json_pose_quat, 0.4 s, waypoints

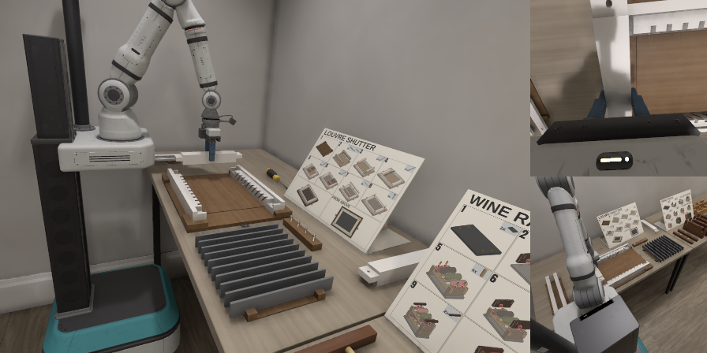R 379 -96 101, 0 0 -100, 3 -100 0, 40. Base. Camera 45 -1272 445, 43 85 -32, 90 -42 9
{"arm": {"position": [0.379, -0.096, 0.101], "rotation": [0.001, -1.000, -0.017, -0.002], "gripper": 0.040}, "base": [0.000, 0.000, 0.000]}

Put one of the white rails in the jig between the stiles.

{"arm": {"position": [0.369, -0.111, 0.072], "rotation": [-0.001, -1.000, -0.013, 0.001], "gripper": 0.001}}
